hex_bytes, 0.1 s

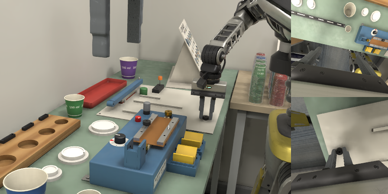R 223 421 1076, 0 100 0, -97 0 26, 20. L -33 79 477, 0 100 0, 31 0 95, 110. Base. Camera 1261, 1 32 95, 100 -4 0

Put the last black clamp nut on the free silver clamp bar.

80B810783800800800FF4800800800800800800000800800800
